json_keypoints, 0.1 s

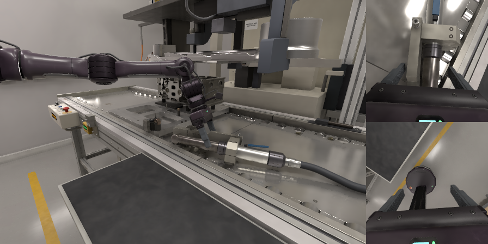R 341 -132 344, 0 0 -100, 0 -100 0, 110. L 721 344 63, 36 -26 -90, -36 -93 13, 101. Camera 631 -294 357, -2 94 -33, 100 2 -1
{"right": {"points": [340.8, -131.7, 464.4, 340.5, -66.8, 344.3, 340.8, -196.8, 344.5]}, "left": {"points": [677.9, 375.1, 170.7, 699.6, 287.7, 70.9, 742.8, 399.7, 55.7]}}

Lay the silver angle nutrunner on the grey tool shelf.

{"right": {"points": [340.3, -132.1, 464.5, 340.1, -67.0, 344.5, 340.5, -197.0, 344.5]}, "left": {"points": [685.1, 373.2, 157.3, 706.5, 285.2, 58.1, 749.5, 397.2, 41.8]}}
